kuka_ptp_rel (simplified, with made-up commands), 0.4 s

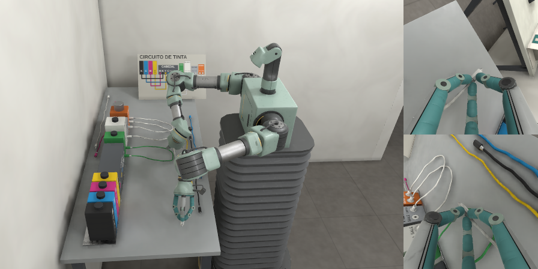R joints 90 17 -125 113 115 -122 40, 421 -215 58, 14 -63 -77, -17 75 -64, 10, tips 0 -22 147, 7 -3 144, -10 -3 144. L joints 92 29 -129 120 109 -119 40, 399 293 58, 9 63 -77, 11 76 64, 9, tips 0 20 147, 8 -1 145, -9 -1 145. Torso joints 428. Base. Camera 475 1329 1181, -11 -82 -56, -99 10 4

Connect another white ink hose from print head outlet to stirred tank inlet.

R: PTP_REL {A1 -0.13, A2 9.58, A3 3.88, A4 5.06, A5 -12.17, A6 -2.03, A7 -16.86}
R: GRIP(10.3)
L: PTP_REL {A1 0.59, A2 -4.90, A3 4.47, A4 -0.42, A5 -2.58, A6 -3.21, A7 -9.74}
L: GRIP(0.0)
L: SET_index({index_x -0.9, index_y 0.4, index_z -0.9})
SET_torso({t1 2.2})
